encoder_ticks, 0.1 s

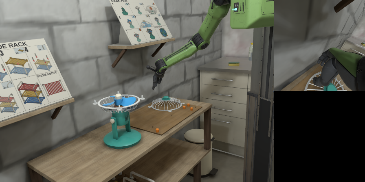R joints -10 44 67 -69 131, 286 -647 152, 22 -24 -95, -53 -84 9, 49, tips 15 15 124, 24 79 125, 7 79 125, -10 40 66. Torso joints 942. Base. Camera 927 934 613, -29 -92 -27, -94 33 -7
1938,2554,2811,1269,3539,49,15,15,124,24,79,125,7,79,125,-10,40,66,942,0,0,2048

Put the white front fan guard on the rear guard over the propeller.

1941,2553,2810,1266,3536,49,15,15,124,24,79,125,7,79,125,-10,40,66,942,-3,0,2019
